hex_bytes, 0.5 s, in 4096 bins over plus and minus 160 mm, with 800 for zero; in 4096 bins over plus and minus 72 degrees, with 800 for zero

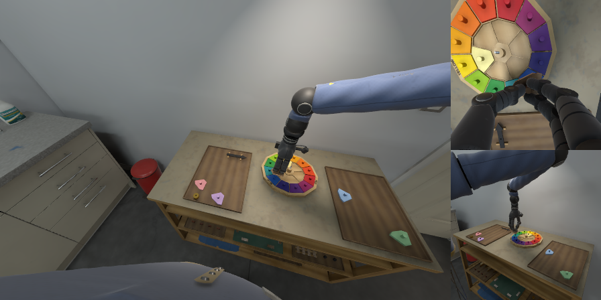R 267 594 478, -1 100 0, -36 0 -93, 0, tips 0 -12 176, 15 10 178, -15 7 177. Base. Camera 707, 0 70 71, 100 0 0

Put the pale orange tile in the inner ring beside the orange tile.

B73411824803809693FFF800800800800800800800800800800800800
